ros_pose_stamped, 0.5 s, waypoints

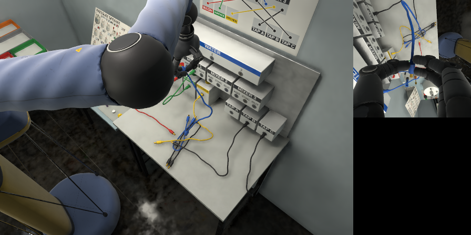R 732 -388 1260, 2 9 -100, -98 21 0, 6, tips 0 -16 159, 15 10 161, -15 15 160. Base. Camera 254 -969 1961, 35 49 -80, 76 -64 -6
pose: {position: {x: 0.7325, y: -0.3880, z: 1.2596}, orientation: {x: -0.629, y: 0.776, z: 0.027, w: 0.035}}
gripper: {position: 0.0058}
thumb: {thumb_x: 0.0000, thumb_y: -0.0159, thumb_z: 0.1586}
index: {index_x: 0.0152, index_y: 0.0100, index_z: 0.1606}
middle: {middle_x: -0.0152, middle_y: 0.0146, middle_z: 0.1597}
base: {forward: 0.0000, left: 0.0000, turn_left: 0.000}

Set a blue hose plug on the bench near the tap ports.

pose: {position: {x: 0.7408, y: -0.4573, z: 1.2140}, orientation: {x: -0.824, y: 0.565, z: 0.034, w: 0.024}}
gripper: {position: 0.0000}
thumb: {thumb_x: 0.0000, thumb_y: -0.0081, thumb_z: 0.1541}
index: {index_x: 0.0152, index_y: 0.0032, index_z: 0.1569}
middle: {middle_x: -0.0152, middle_y: 0.0087, middle_z: 0.1571}
